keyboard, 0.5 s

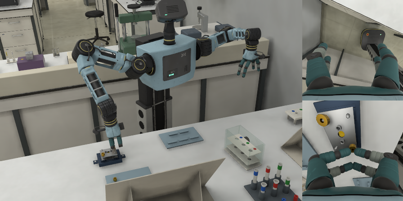R -197 935 1259, 13 99 2, -16 0 99, 5, tips 19 -10 109, 19 11 109, -19 6 108, -19 -6 108. L 535 777 1733, 0 100 0, -81 0 -59, 112, tips 19 66 131, 19 -66 131, -19 -66 131, -19 66 131. Base. Camera 988, -2 48 88, 100 4 0

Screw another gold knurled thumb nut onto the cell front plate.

R> a13 r1 s17 e62 x5
